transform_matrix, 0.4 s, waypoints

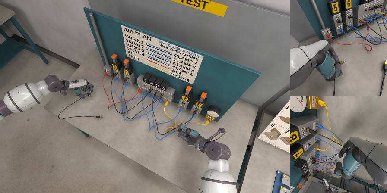R 826 -262 975, 20 98 -3, 0 -3 -100, 8, tips 24 38 133, 26 78 135, 9 54 93. L 799 383 832, -5 -31 -95, -98 21 -2, 0, tips 24 -44 133, 27 -73 135, 9 -55 85. Base. Camera 467 -288 1949, 40 25 -88, 48 -87 -3
right matrix: 0.979 -0.001 0.204 0.826 -0.204 -0.028 0.979 -0.262 0.004 -1.000 -0.028 0.975; gripper: 0.008; thumb: 0.024 0.038 0.133; index: 0.026 0.078 0.135; middle: 0.009 0.054 0.093
left matrix: -0.210 -0.977 -0.046 0.799 -0.926 0.214 -0.312 0.383 0.315 -0.023 -0.949 0.832; gripper: 0.000; thumb: 0.024 -0.044 0.133; index: 0.027 -0.073 0.135; middle: 0.009 -0.055 0.085
base: 0.000 0.000 0.000

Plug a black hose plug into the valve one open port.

left matrix: -0.139 -0.989 -0.041 0.800 -0.940 0.145 -0.307 0.377 0.310 -0.004 -0.951 0.845; thumb: 0.024 -0.049 0.131; index: 0.028 -0.067 0.133; middle: 0.009 -0.055 0.083
